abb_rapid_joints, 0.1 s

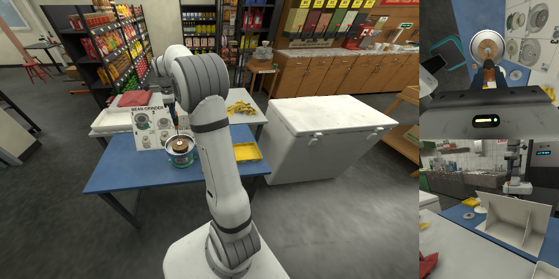R joints 2 23 83 -2 73 109, 623 -25 1155, 2 -3 -100, 94 -35 3, 24. Torso joints 521. Camera -3 110 1558, 64 -35 -68, -48 -88 0
MoveAbsJ [2.0,23.3,82.7,-1.6,72.9,108.7], vmax, fine, tool0;
g_MoveTo 24.2;
Set_torso [521.4];

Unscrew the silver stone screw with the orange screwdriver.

MoveAbsJ [1.8,23.8,82.1,-1.9,73.7,132.4], vmax, fine, tool0;
g_MoveTo 13.8;
